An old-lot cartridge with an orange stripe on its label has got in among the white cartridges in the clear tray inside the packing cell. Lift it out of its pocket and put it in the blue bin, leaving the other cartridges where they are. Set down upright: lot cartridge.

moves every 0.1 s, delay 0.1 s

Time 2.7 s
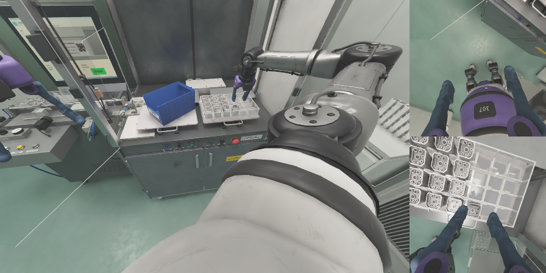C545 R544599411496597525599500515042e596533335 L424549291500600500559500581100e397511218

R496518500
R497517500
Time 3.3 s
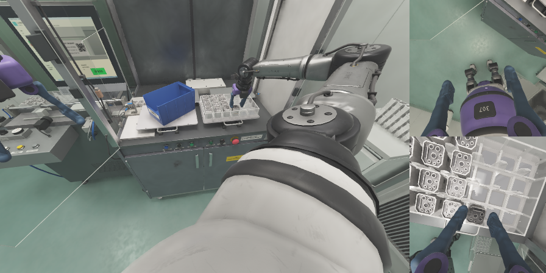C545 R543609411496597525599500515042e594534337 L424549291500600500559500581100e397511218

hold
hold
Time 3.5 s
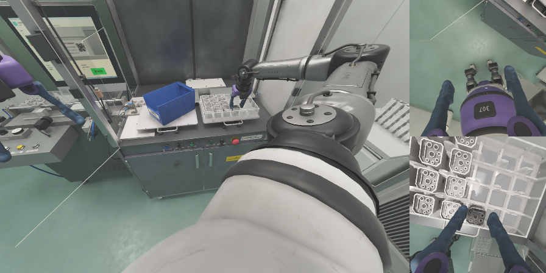C545 R543610411496597525599500515042e594534338 L424549291500600500559500581100e397511218

R498500500
R497499500
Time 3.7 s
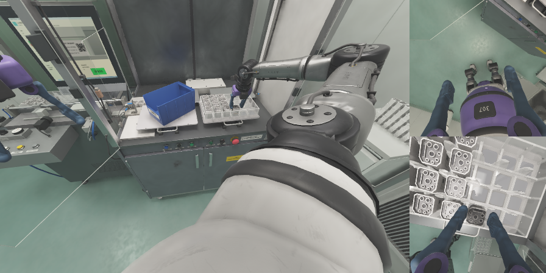C545 R543610411496597525599500515042e594534338 L424549291500600500559500581100e397511218

R497499499
hold
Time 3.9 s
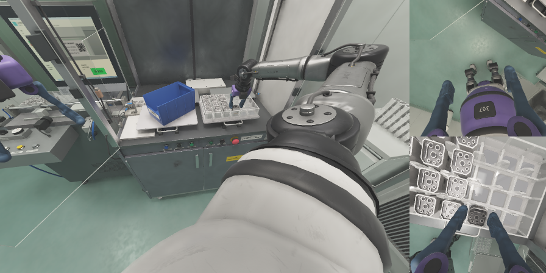C545 R542610411496597525599500515042e594534338 L424549291500600500559500581100e397511218

R499500500
hold
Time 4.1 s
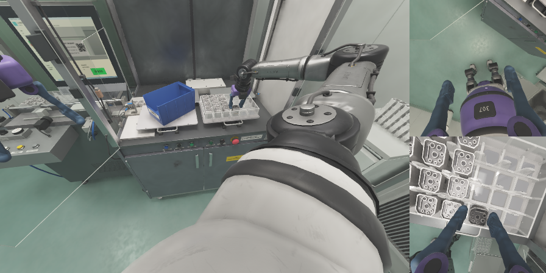C545 R541609411496597525599500515042e594534338 L424549291500600500559500581100e397511218

R501500501
R503500501
R503501500
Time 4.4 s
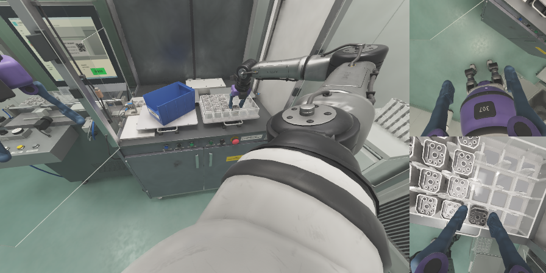C545 R542610411496597525599500515042e593534338 L424549291500600500559500581100e397511218

R501503500
R500504500
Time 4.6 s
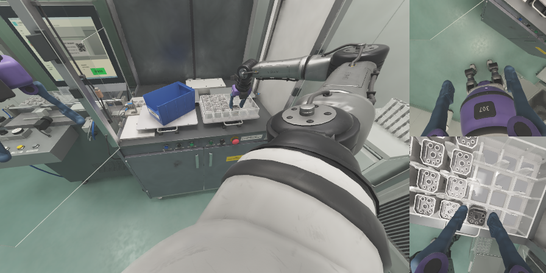C545 R542610411496597525599500515042e594534338 L424549291500600500559500581100e397511218

R500505500
R500505500
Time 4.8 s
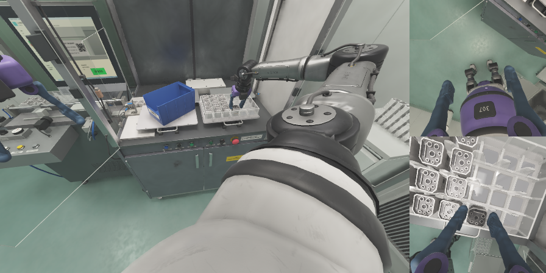C545 R542611411496597525599500515042e593534338 L424549291500600500559500581100e397511218

R500504500
R500503500
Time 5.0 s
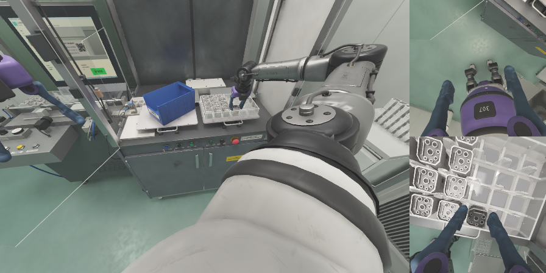C545 R542612411496597525599500515042e593534338 L424549291500600500559500581100e397511218

R500501500
hold
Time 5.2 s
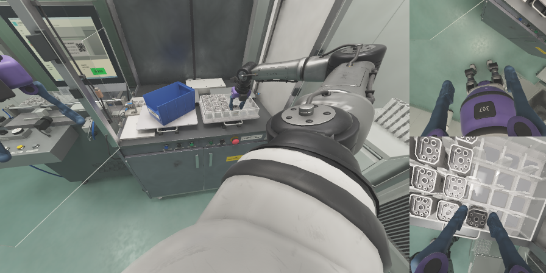C545 R542612411496597525599500515042e593534338 L424549291500600500559500581100e397511218

hold
R500500500500500500486
hold
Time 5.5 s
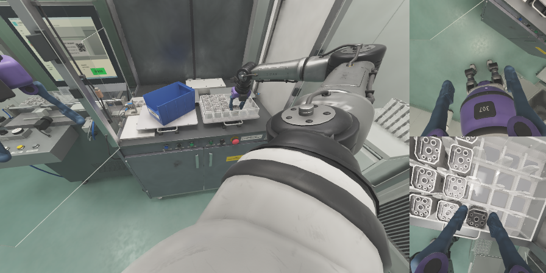C545 R542612411496597525599500515042e593534338 L424549291500600500559500581100e397511218

hold
hold
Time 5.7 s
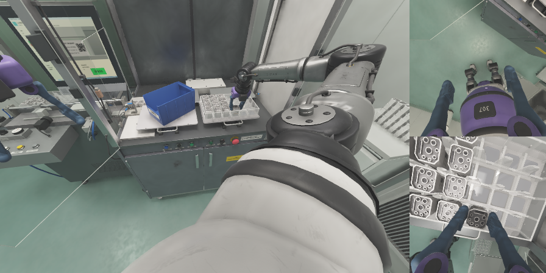C545 R542612411496597525599500515037e593534338 L424549291500600500559500581100e397511218

hold
hold
R500496500
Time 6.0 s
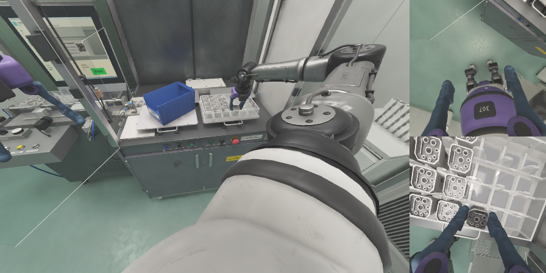C545 R542612411496597525599500515037e593534338 L424549291500600500559500581100e397511218

R500488500e503502497
R500477500e505502495
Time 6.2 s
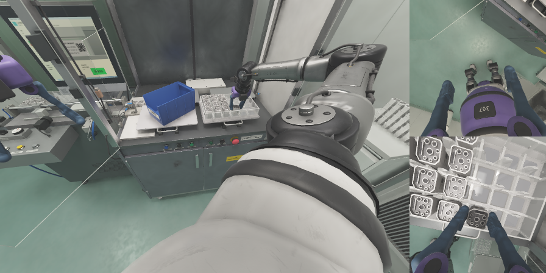C545 R542611411496597525599500515037e593534338 L424549291500600500559500581100e397511218

R500466500
R500464500
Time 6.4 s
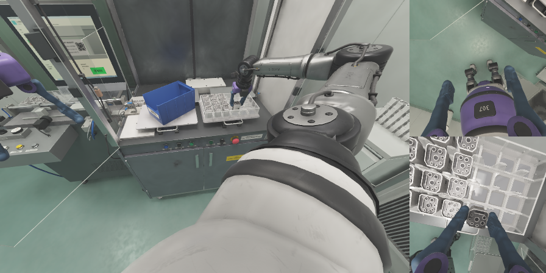C545 R542604411496597525599500515037e594533337 L424548291500600500559500581100e397511218

R501473500
R500485501
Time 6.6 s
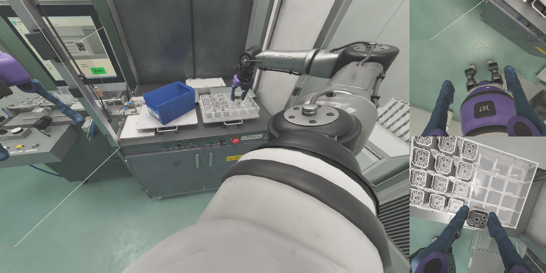C545 R542596411496597525599500515037e595533336 L424548291500600500559500581100e397511218

R500495501
R500499500
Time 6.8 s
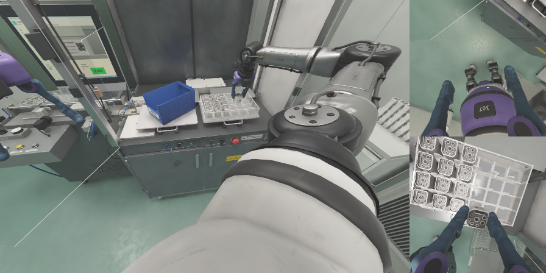C545 R542594411496597525599500515037e596533336 L424549291500600500559500581100e397511218

hold
hold
R500494500
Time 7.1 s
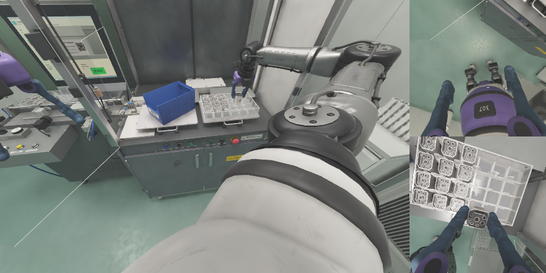C545 R542594411496597525599500515037e596533336 L424549291500600500559500581100e397511218

R499486501
R494475501
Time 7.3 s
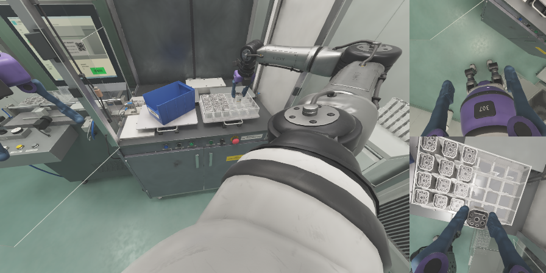C545 R542592411496597525599500515037e596533335 L424549291500600500559500581100e397511218

R488467501
R476466502500499500500
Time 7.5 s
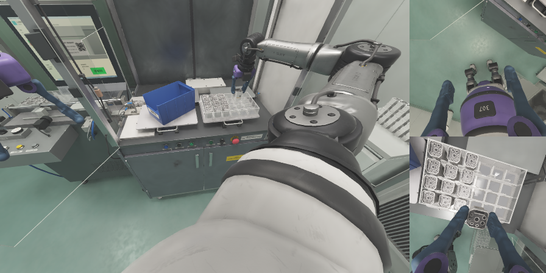C545 R540586411496597525599500515037e595533336 L424549291500600500559500581100e397511218

R464471503500498500500
R455481503500495499500
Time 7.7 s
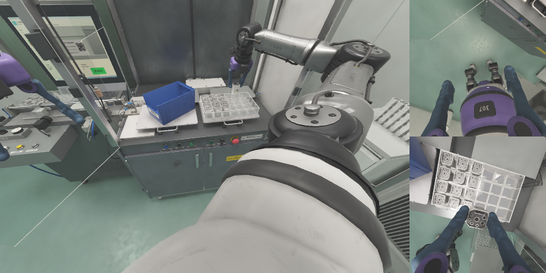C545 R534578412495597525599501517037e593534339 L424549291500600500559500581100e397511218

R451491504500493500500
R450497505500493500500e467508523
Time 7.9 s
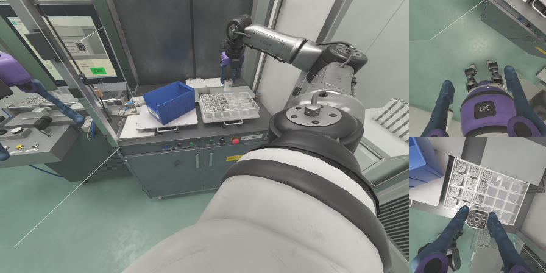C545 R524575412495597524598500521037e587536344 L424549291500600500559500581100e397511218

R450499506501493500500e465506521
R449499505501494500500e463506520
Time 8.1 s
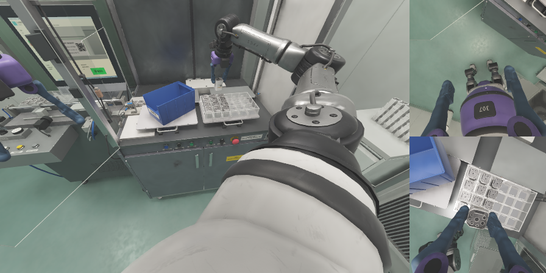C545 R513575413494597524597500526037e579539349 L424549291500600500559500581100e397511218

R449500504500495500500e461506518
R449500505500494500500
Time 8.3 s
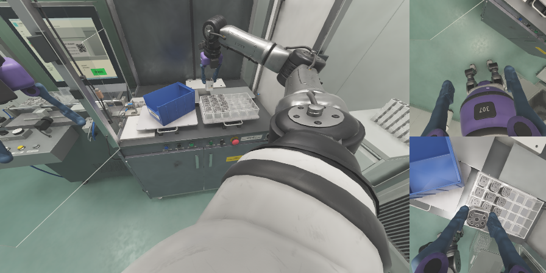C545 R501576414493597524595500530037e570541354 L424550291500600500559500581100e396511218

R449500505501494500500
R449500505501495501500
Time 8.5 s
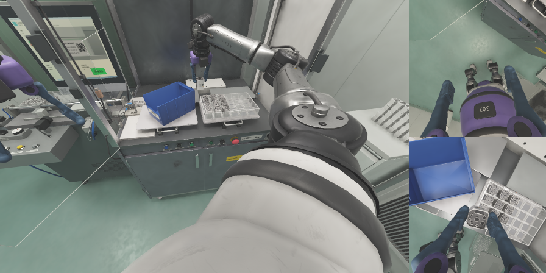C545 R490575415492597523594500535037e561541357 L424550291500600500559500581100e397511218

R450500505501495501500
R450501505500494500500
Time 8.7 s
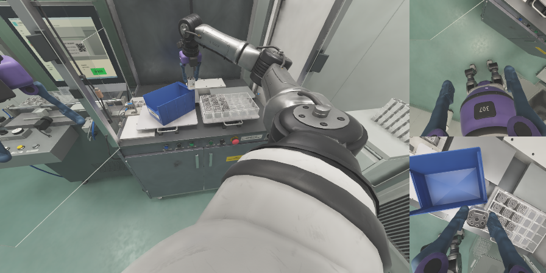C545 R479575417490597523592500538037e551542360 L424550291500600500559500581100e397511218

R451502505501494500500
R454511505501494500500
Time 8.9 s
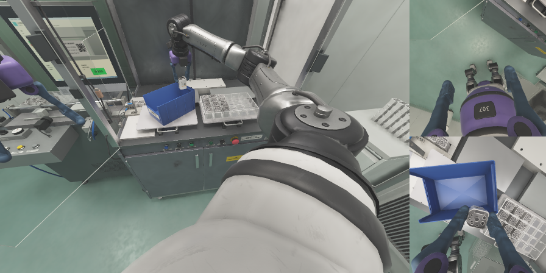C545 R467575417490597522590500543037e540542361 L424550291500600500559500581100e397511218

R459521504501495501500
R472535503501497501500
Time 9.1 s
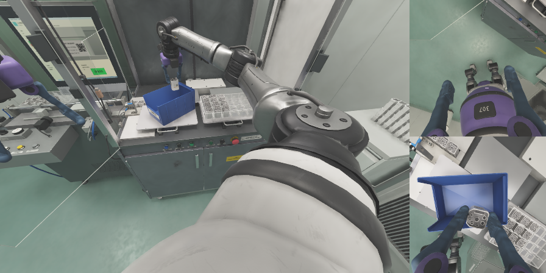C545 R458579418489597522588500547037e529542361 L424550291500600500559500581100e397511218

R485545501
R494550501
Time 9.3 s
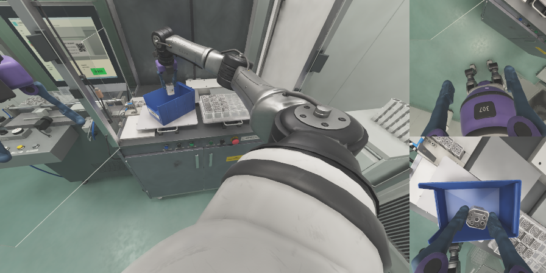C545 R452587419488597522588500548037e523544360 L424550291500600500559500581100e397511218

R499549500
R500541500
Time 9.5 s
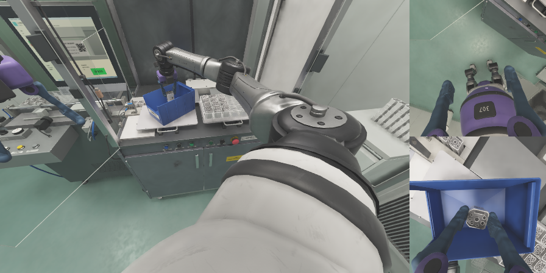C545 R451598419488597522588500548037e522549359 L424550291500600500559500581100e396511218

R501531500
R501520500
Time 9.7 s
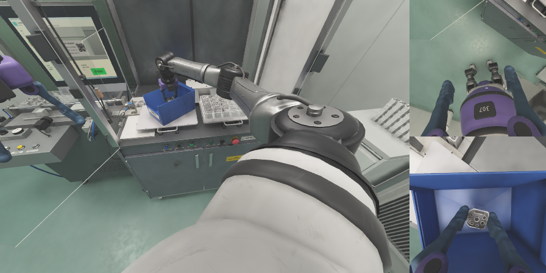C545 R451607419488597522588500548037e522553358 L424550291500600500559500581100e397511217

R500512500
R500509500
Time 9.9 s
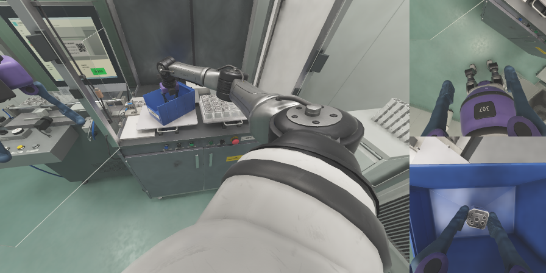C545 R451610419488597522588500548037e522554358 L424550291500600500559500581100e396511218

R500507500
R501504500
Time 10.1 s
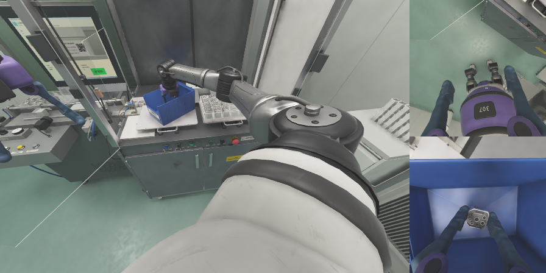C545 R451612419488597522588500548037e522555358 L424550291500600500559500581100e397511218

hold
hold
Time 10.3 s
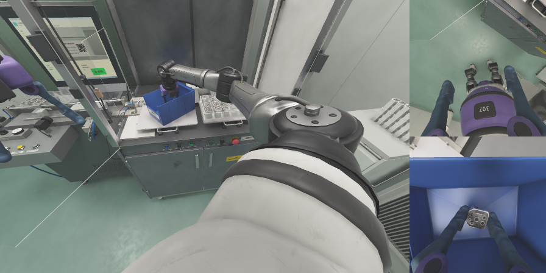C545 R451612419487597523588500548037e522556358 L424550291500600500559500581100e396511218

R500500500
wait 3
R500500500500500500515
R500500500500500500513
